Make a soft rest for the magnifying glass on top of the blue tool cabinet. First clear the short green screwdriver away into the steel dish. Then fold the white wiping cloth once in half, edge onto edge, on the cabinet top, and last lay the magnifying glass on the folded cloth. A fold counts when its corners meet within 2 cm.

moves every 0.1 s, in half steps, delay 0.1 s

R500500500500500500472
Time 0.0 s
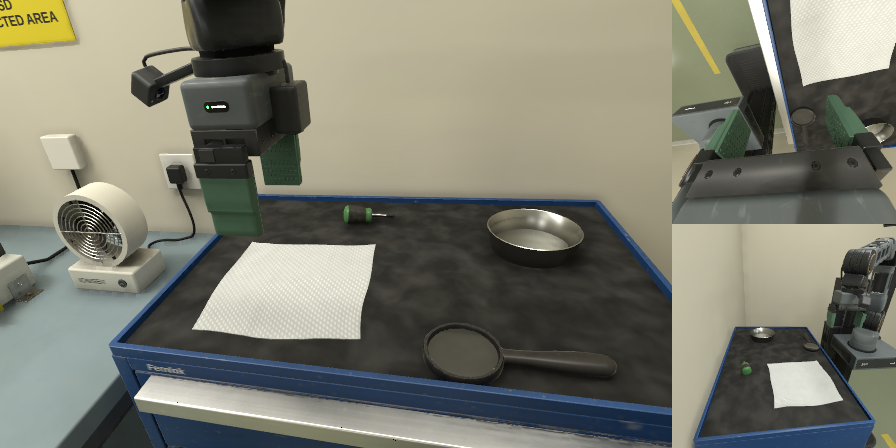C527 R480536335500600500523500597094e518473259

R504504515503498500500
R512512537506496500500
R519520561508496500500
R525526580511494500500
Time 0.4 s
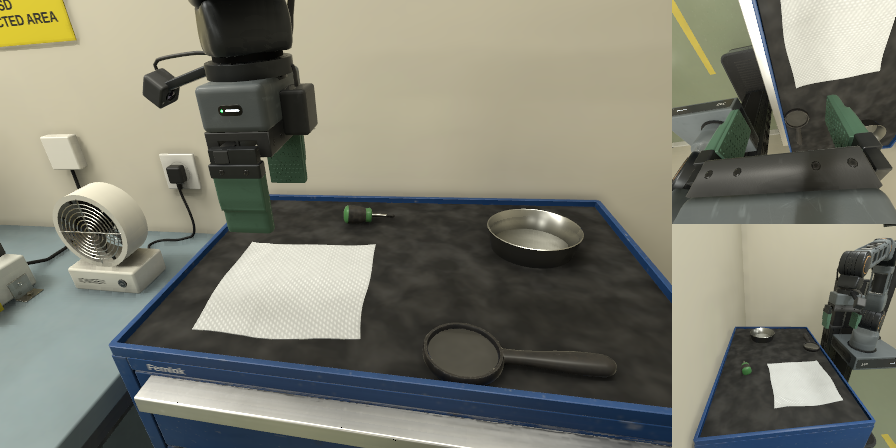C527 R482538340500600503521497598092e517474262

R528530592514492500500
R530532596514492500500
R531530597514492500500
R531530597514492500500
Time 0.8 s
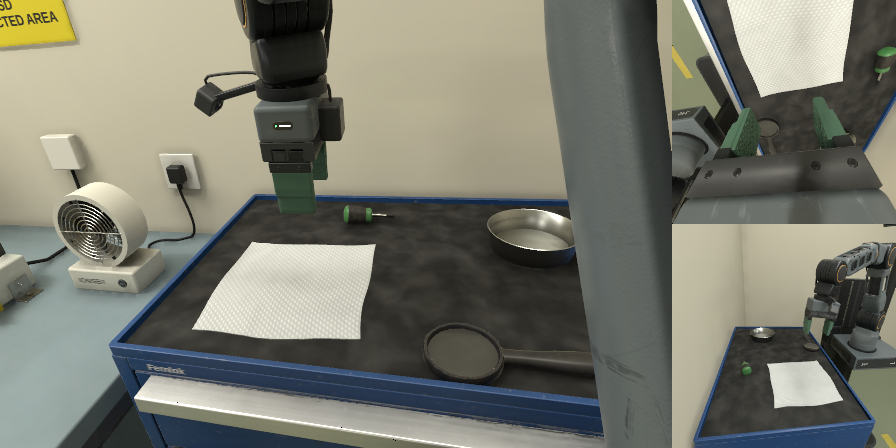C527 R489545360500599512515488598066e515477273

R531530594514492500500
R531530594517492500500
R530530596517492500500
R530530596514492500500
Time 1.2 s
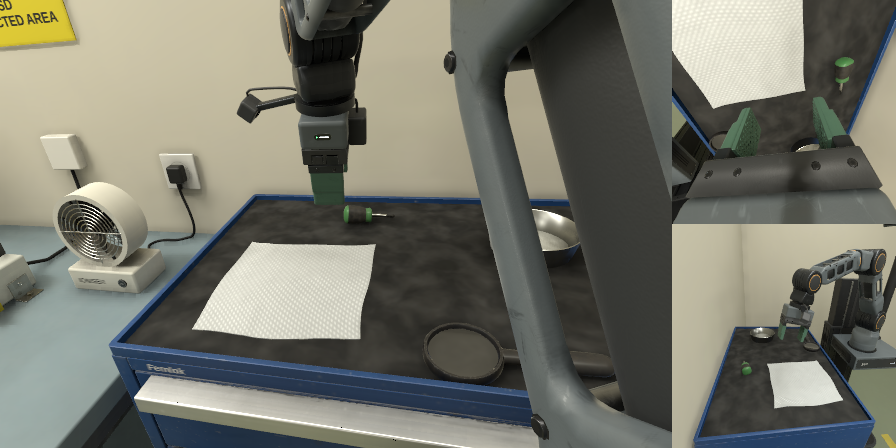C527 R496551381499597522509478597066e514484287

R530532596514492500500
R528536594517492500500
R522546586514494500500
R517554575
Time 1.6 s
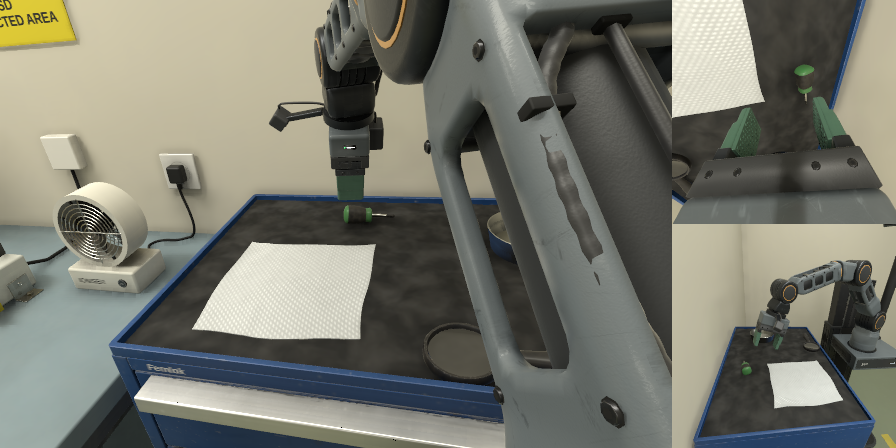C527 R502559402497595532503468595066e515494301

R511550558503498500500
R505540538
R502524518
hold
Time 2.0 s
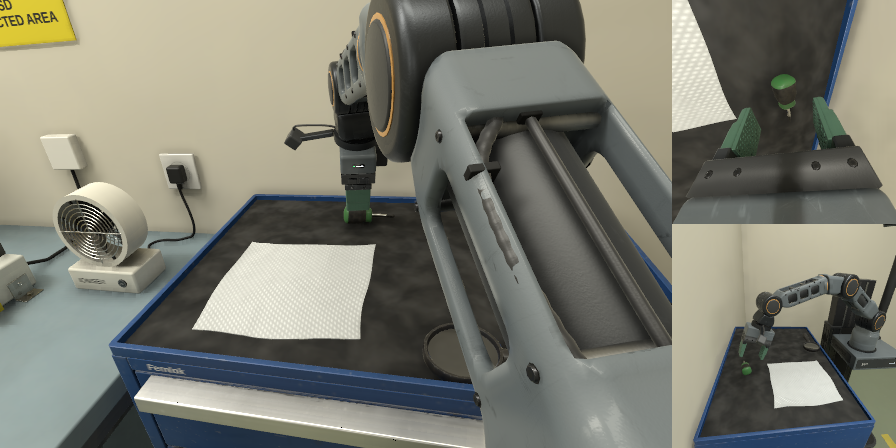C527 R504569412497594533502467594066e516507312

R500500503
hold
R500500500
R499512504501502501500
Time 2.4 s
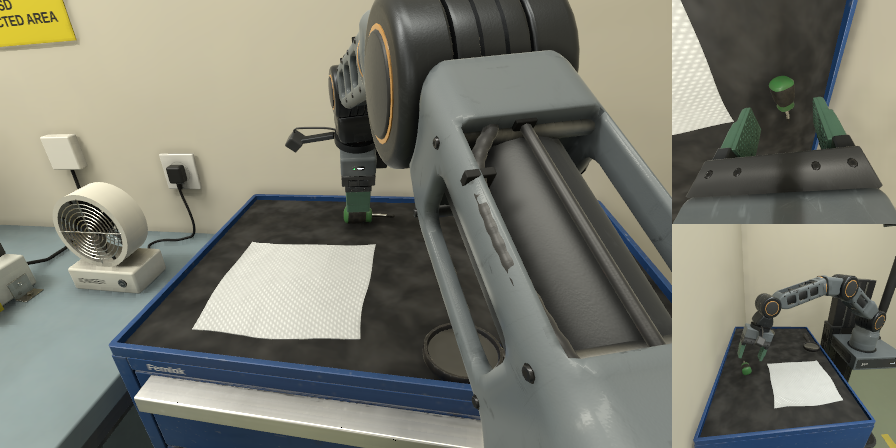C527 R504570413497594534502466594066e516508313

R499534513501506501500
R499546518499506501500
R500544517499506501500
R502526510
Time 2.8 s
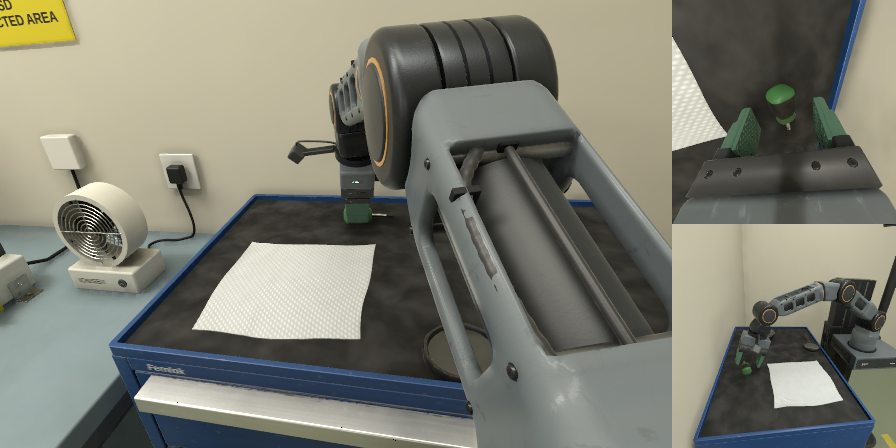C527 R504577416497594534506467594066e515513316

R501510504
hold
hold
R499500499501500501460
R499500499501500501460
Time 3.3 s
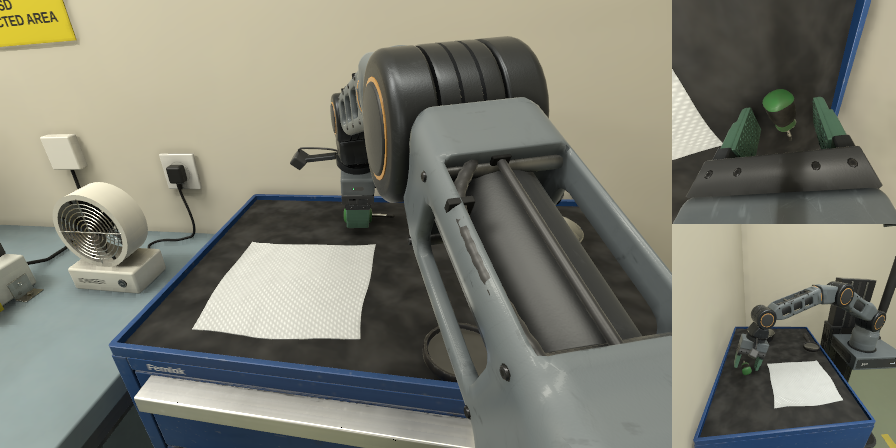C527 R505579417497594534507466594066e515516317

R500500500500500500460
hold
R500500500500500500460
R500500500500500500460
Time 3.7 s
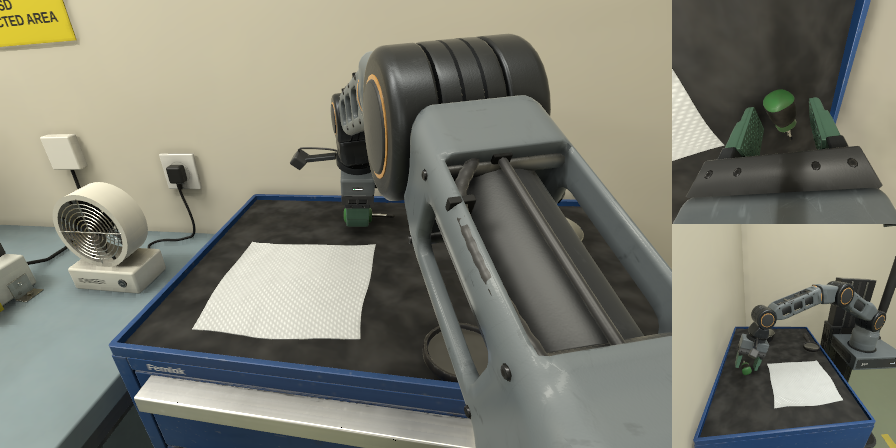C527 R504579417497594534507466594049e515515317

R500500500500500500460
R500500500500500500464
hold
hold
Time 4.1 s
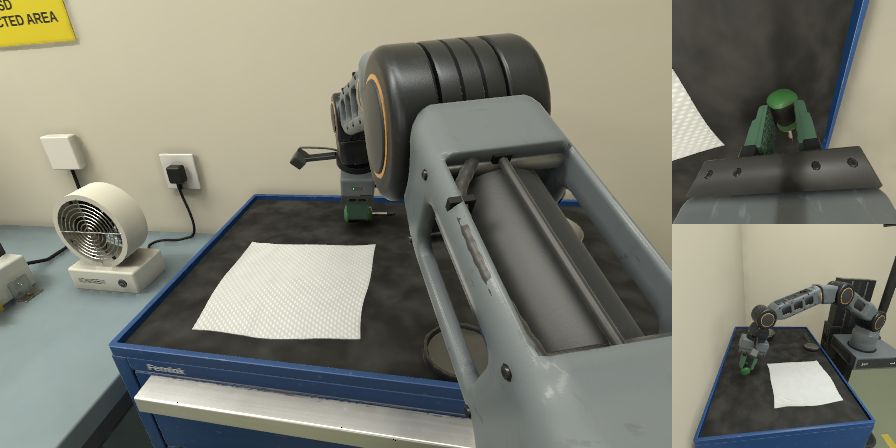C527 R504579417497594535507466594023e515515317

hold
hold
R500506500
R500492494
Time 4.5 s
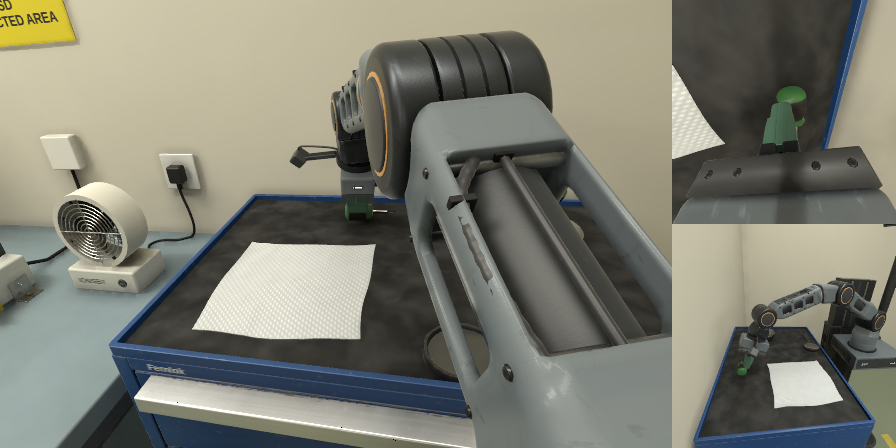C527 R504579417497594535507466594000e515515317

R501470487
R507444479
R517432469
R526446470
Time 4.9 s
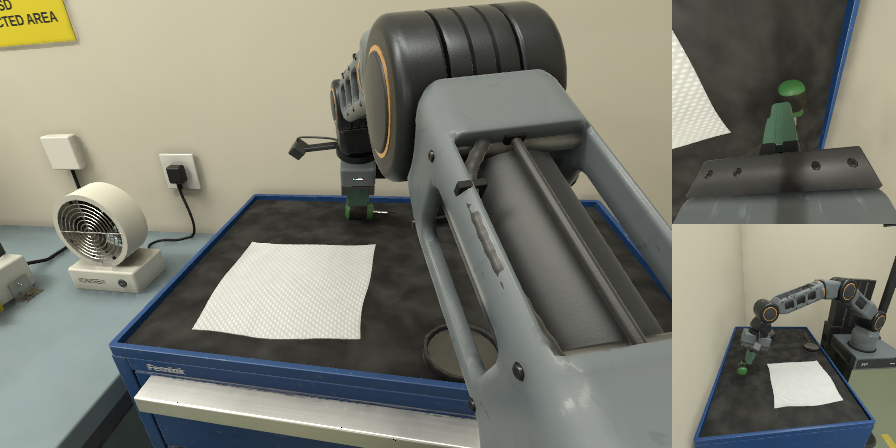C527 R505572414497594535507466594000e516510314

R531472477
R524492487
hold
hold
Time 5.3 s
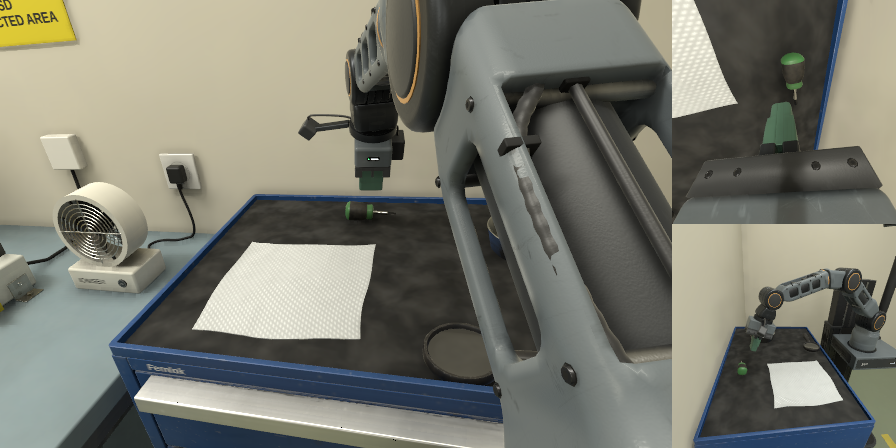C527 R511565409497594534507466594000e519502308

hold
hold
R490510513497506497540
R481522526496512496540
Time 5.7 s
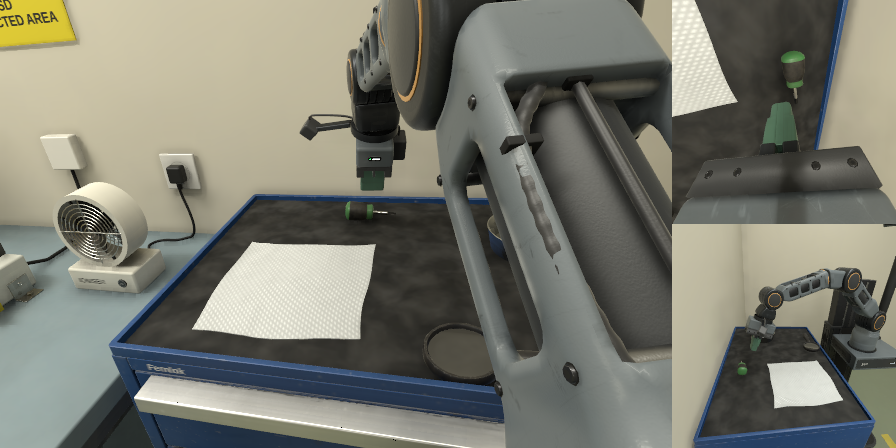C527 R511565409497594534508466594000e518503310

R476528533496514496540
R479524530496514496540
R481522526496512496540
R482520524497510497536
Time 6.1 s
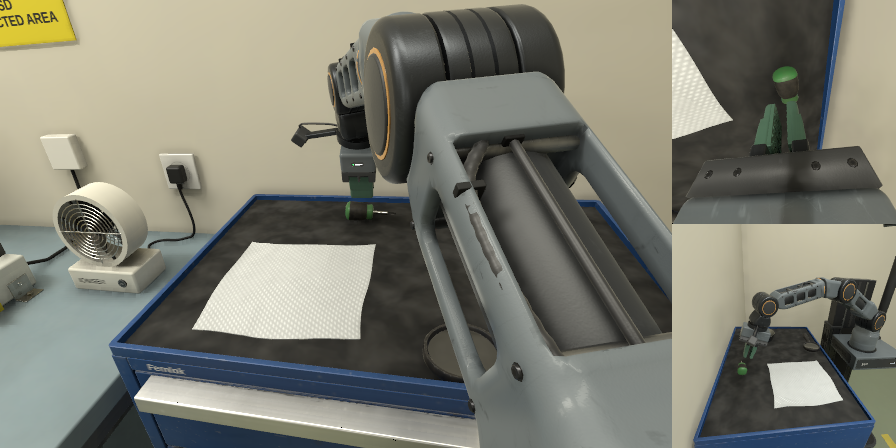C527 R506570415503595531516469594016e515513316

R492512514499506499500
hold
R500498500
hold
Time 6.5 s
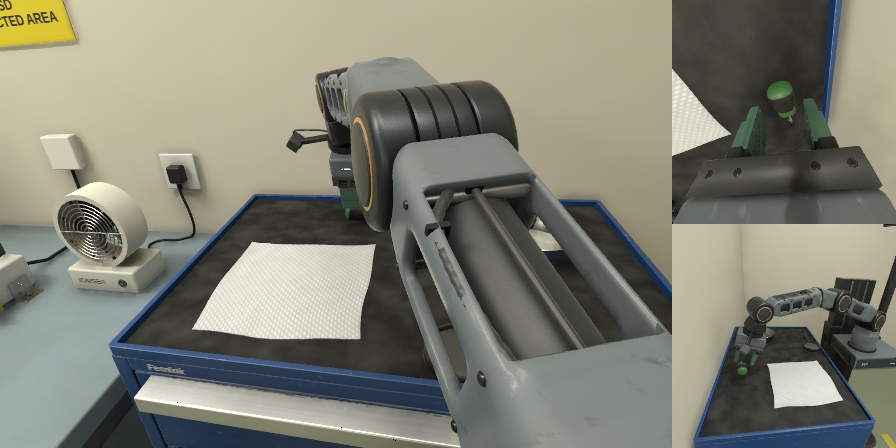C527 R504573418506596529520470593051e513522320

hold
R499514504501502499500
R500526508
R502532513500502500500
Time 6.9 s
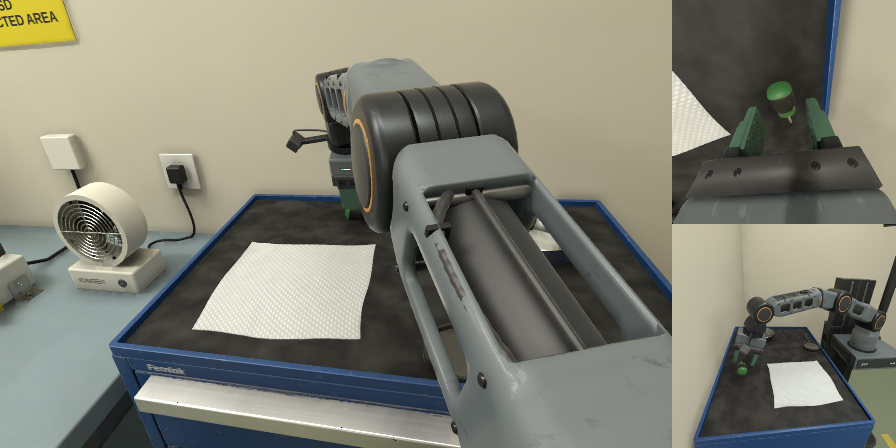C527 R504574419507595529520470593052e513523320

R502532513501502501500
R502528510501502501500
R502522507
R501512504500502500500
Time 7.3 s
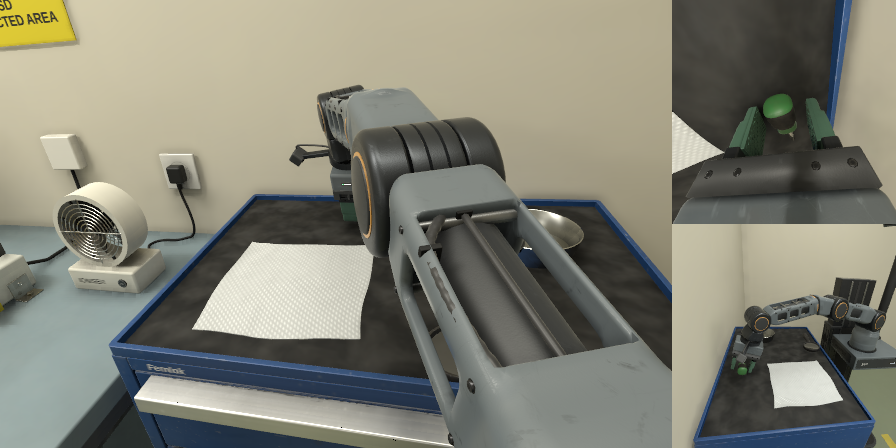C527 R504580421507595530522470593052e513530322

hold
hold
R499500499
hold
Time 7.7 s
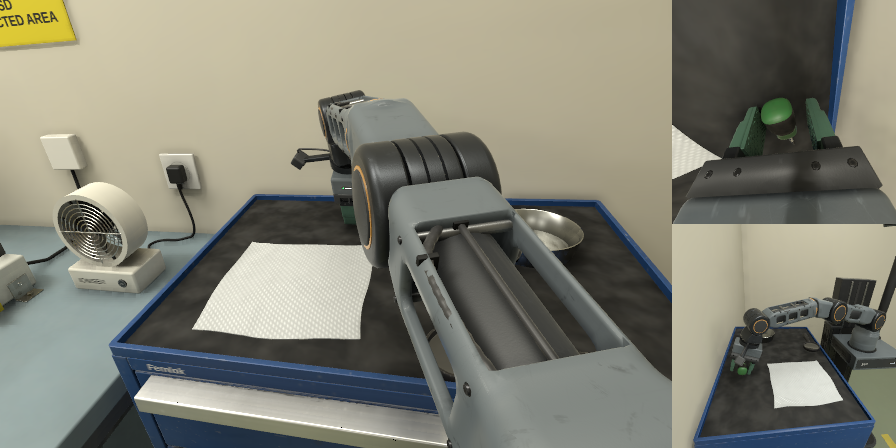C527 R505582422507595530522470593052e513532323

hold
R500500500500500500460
R500502503500500500460
R500504503500500500460
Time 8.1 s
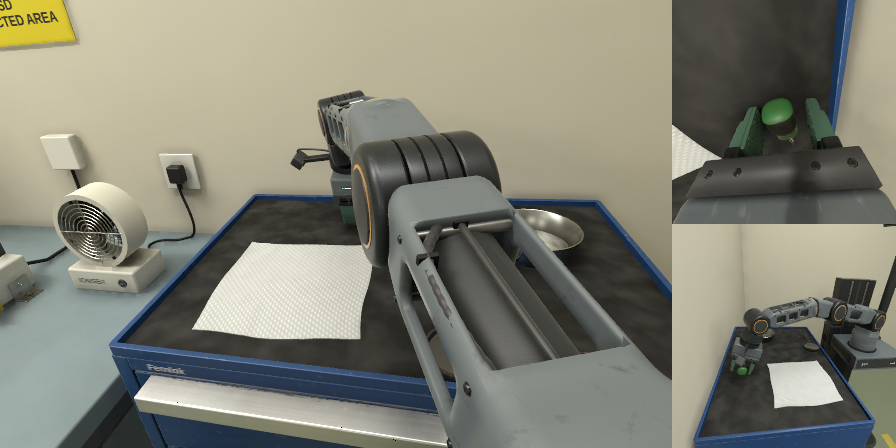C527 R504582422507595530522469593052e513533323

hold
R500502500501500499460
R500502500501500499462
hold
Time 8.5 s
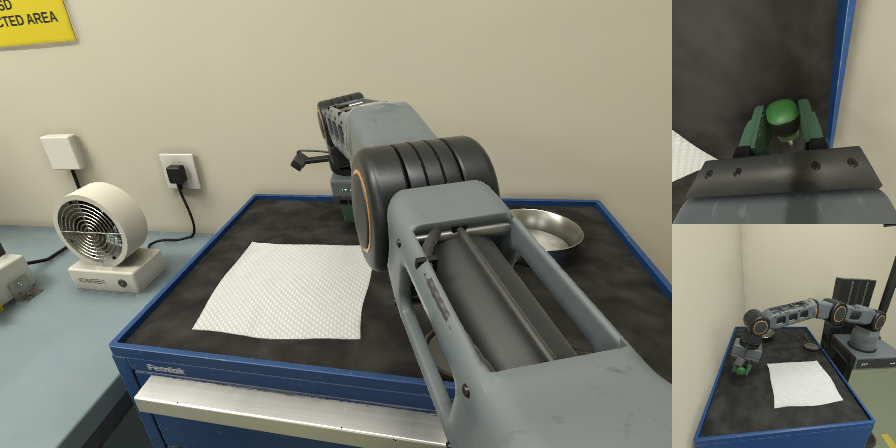C527 R504583422507595530522469592035e512533323

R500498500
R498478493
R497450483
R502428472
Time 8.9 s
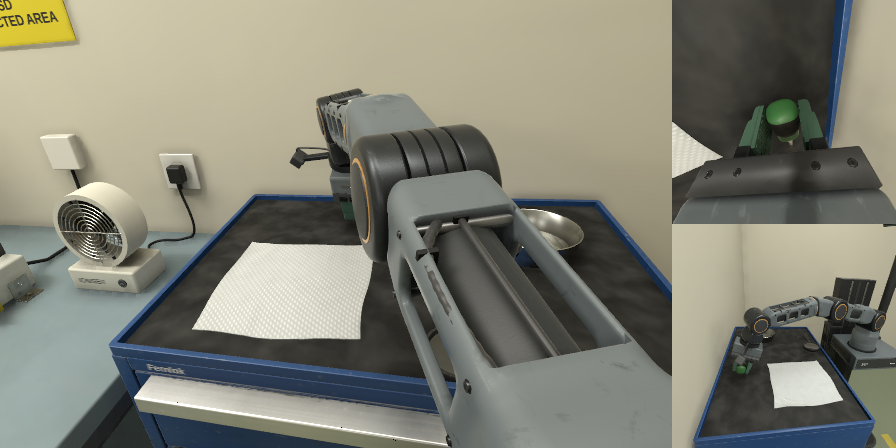C527 R504580421507595530522469592035e512530322

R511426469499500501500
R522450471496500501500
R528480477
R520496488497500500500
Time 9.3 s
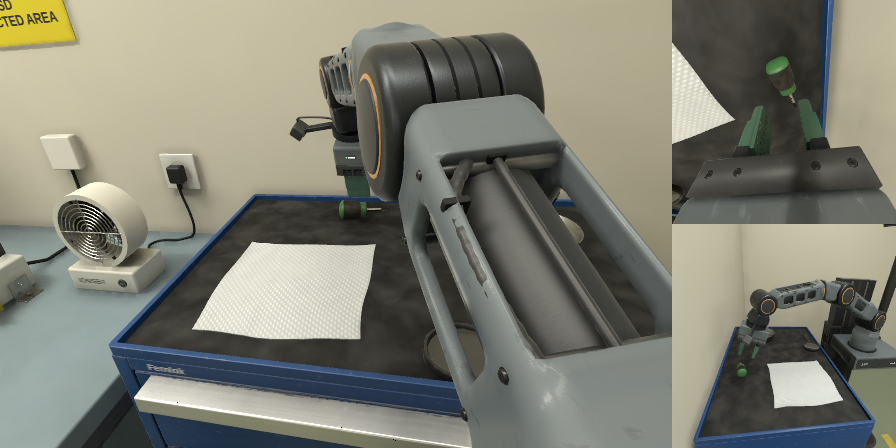C527 R508567414507595529522470593037e515513316

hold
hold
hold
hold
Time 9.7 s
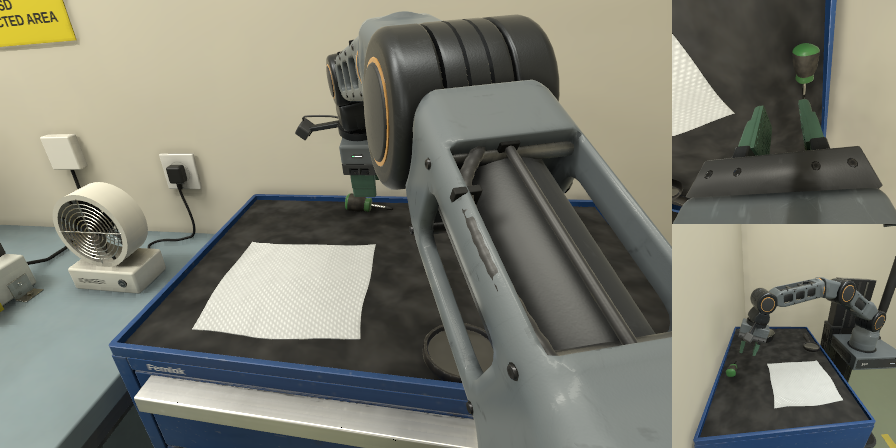C527 R509567414507596528522471593036e515513316

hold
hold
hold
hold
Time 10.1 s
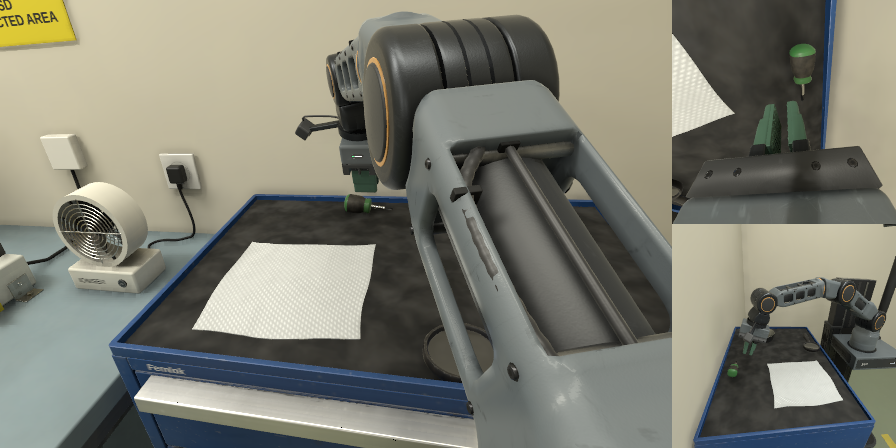C527 R509567414507596528522471593008e515513316

R493506513507504498540
R483512526515510496540
R475520537521514493540
R474520541524516493540
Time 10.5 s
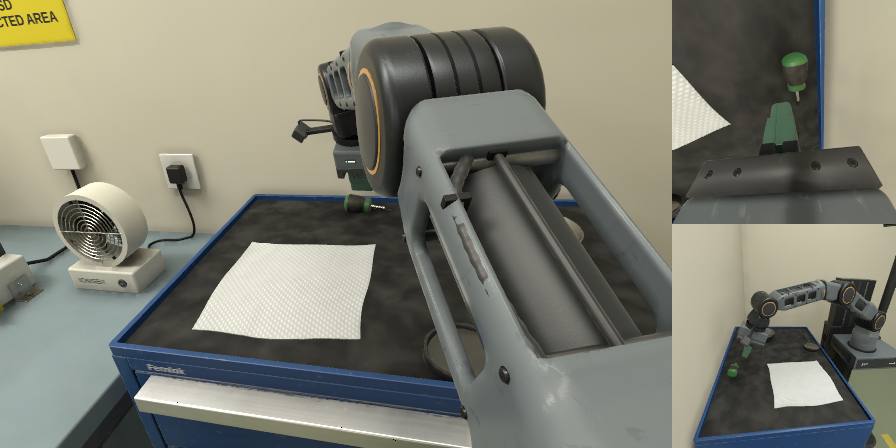C527 R507569418511593535526464589000e514514316

R478516534520512494540
R485510524515508496540
R493504513510504498532
R497502506503502500500
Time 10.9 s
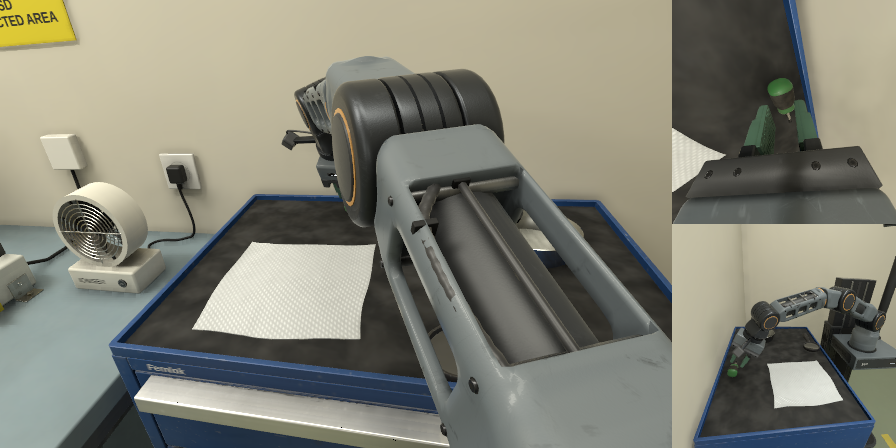C527 R503572424518587546531451581032e510520318

R500500500
hold
hold
R500500500
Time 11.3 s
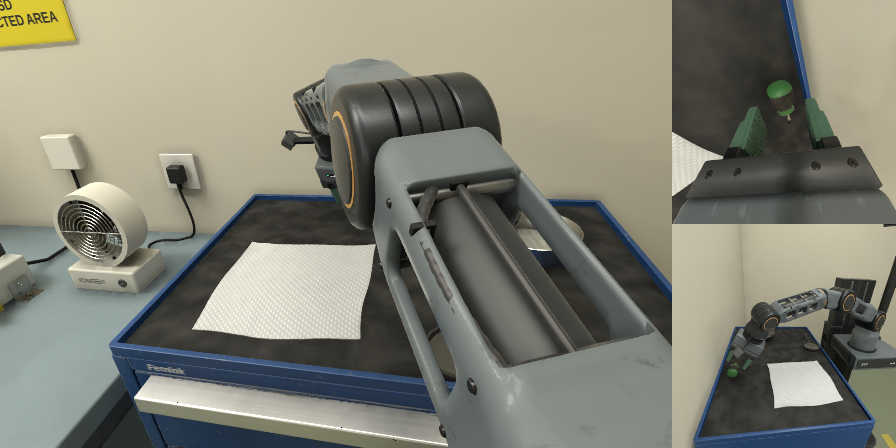C527 R503572424518587546532451581050e510520318

hold
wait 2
R504518510500502500500
R509536520501506499500
R512542522501506499500
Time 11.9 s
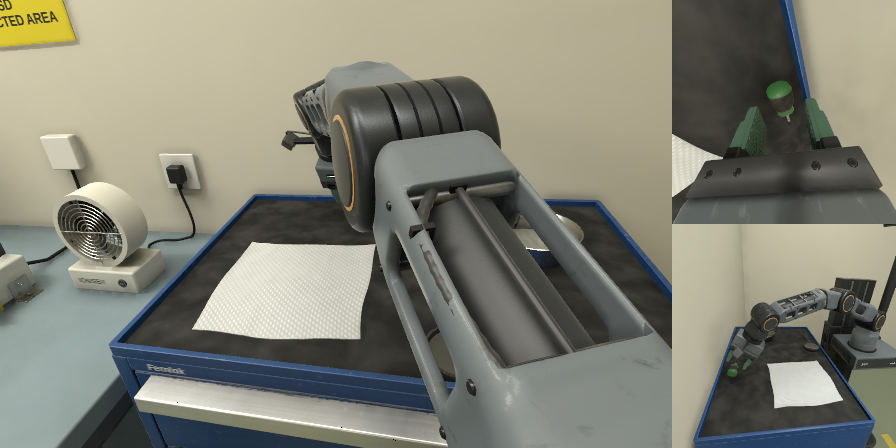C527 R503573425518587546532451581050e509523319

R507534518503506500500
R504518510
hold
R500500500
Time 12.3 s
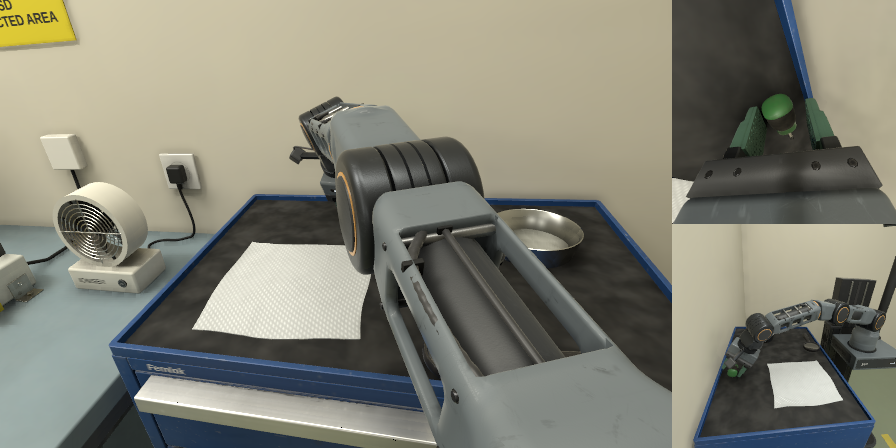C527 R505580429520586546535450579050e509533323

R500500500
R500500500500500500460
R500500500500500500460
R500502500500500500460
R500504503
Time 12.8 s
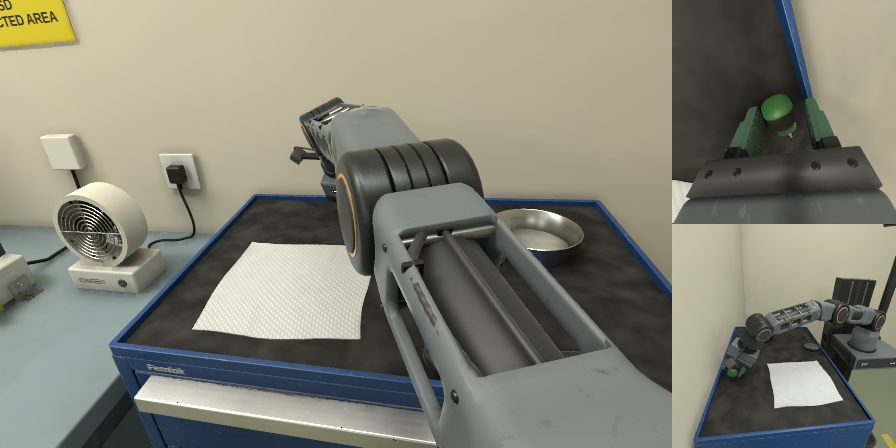C527 R505581429520586546535449579050e510533323

R500504503500500500460
R501506501500500500462
hold
hold
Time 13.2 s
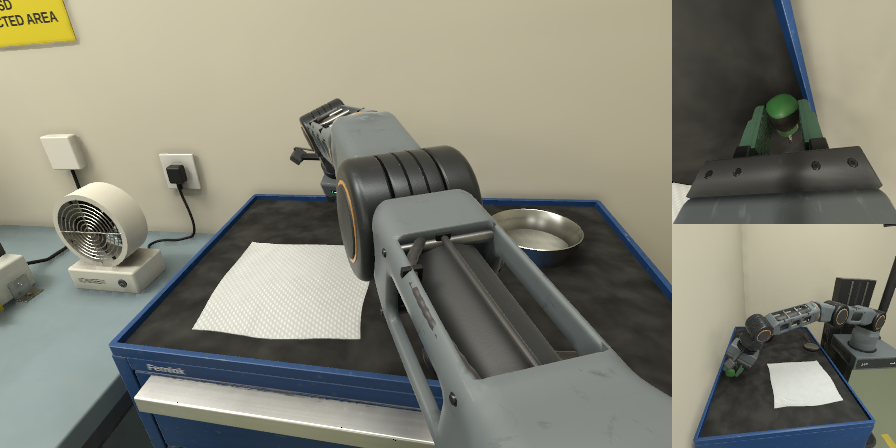C527 R505581429520586547535449579035e509534323

R500504500
R500490494
R500472486
R498450476
R500440472
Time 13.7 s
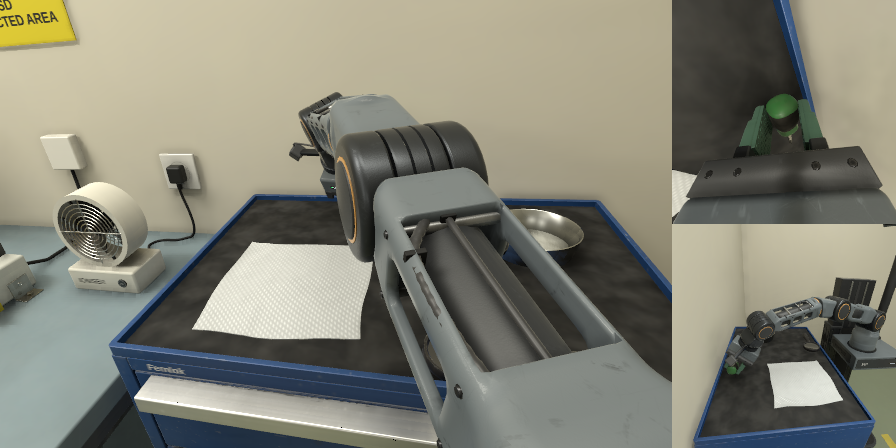C527 R505577428520586546535449579035e510529322

R511446469
R522458469497500500500
R525474474496500501500
R521490484496500501500
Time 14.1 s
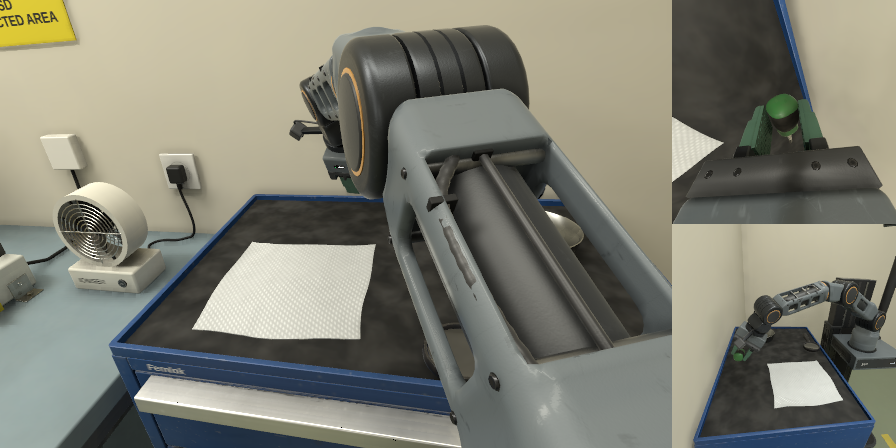C527 R508566421520587546535450579035e511514316

R513500493
hold
hold
R500498500
R503498497497500500500
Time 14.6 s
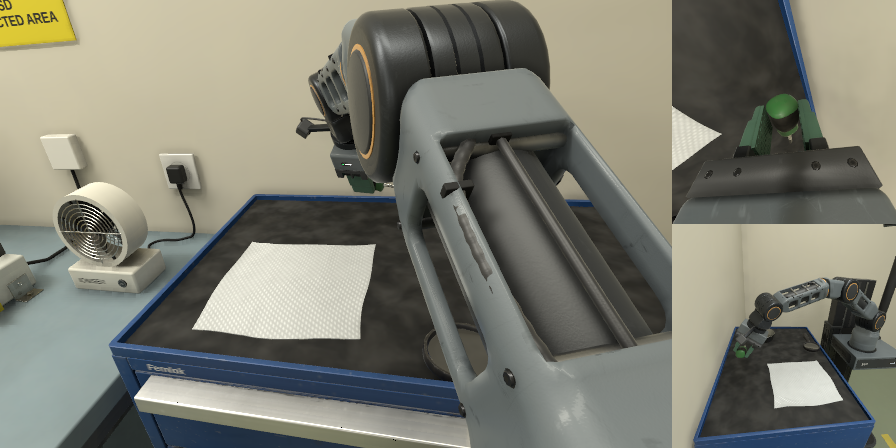C527 R510566419520587544536452580035e513511314

R520500488494500503500
R542502477490500504500
R565502462485500507500
R577504455480500509500
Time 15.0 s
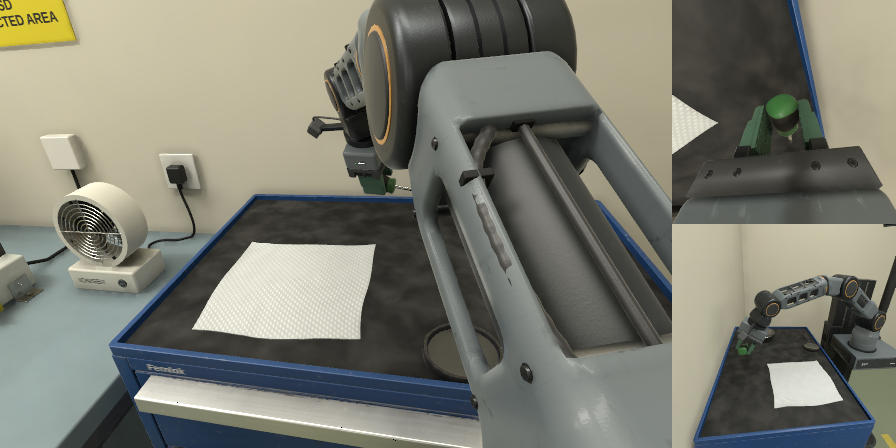C527 R516566416517590539537457583035e515508313

R583504452480500509500
R586502452479500507500
R586502449477500509500
R584504451477500509500
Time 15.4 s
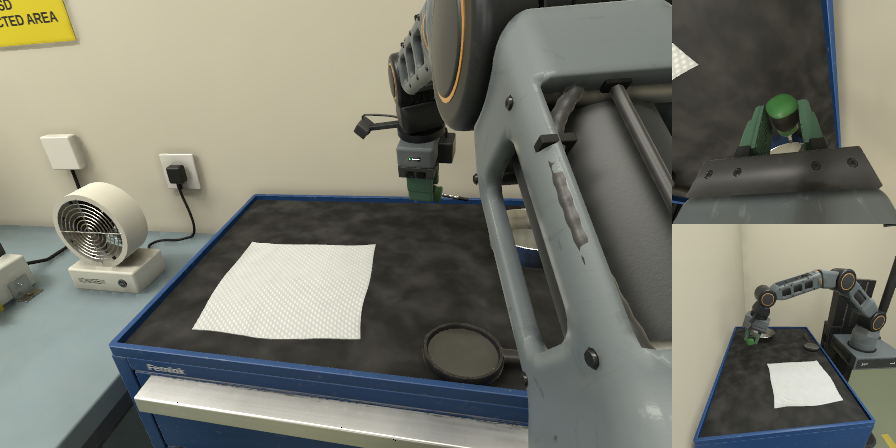C527 R535567405511596525539473588035e525503309

R587502451479500507500
R586502452480500509500
R581502454480500509500
R573502457482500507500
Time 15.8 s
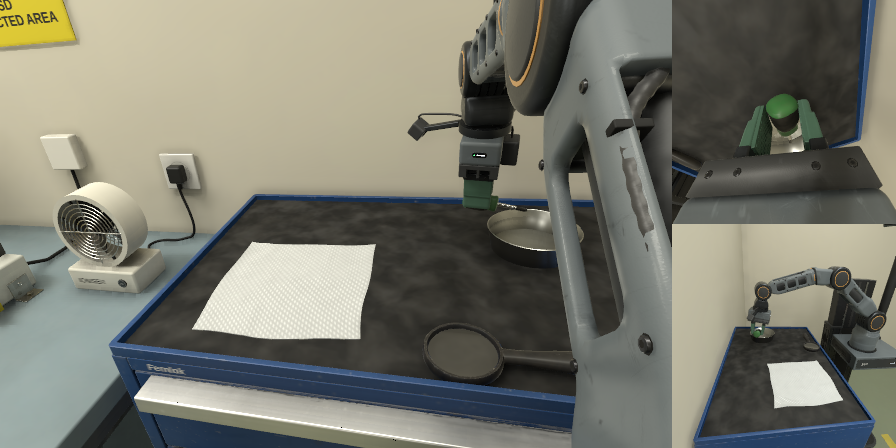C527 R554568394504599510540490591035e534501307

R555502467485500504500
R536500480492500503500
R517500491496500501500
hold
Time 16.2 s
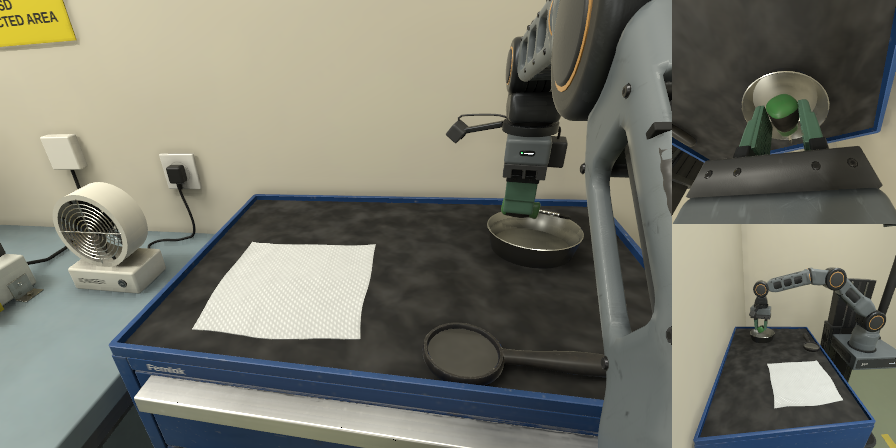C527 R565568388500600501540500591035e541503307

R500500500
hold
R500502500
R501516499
R501530499
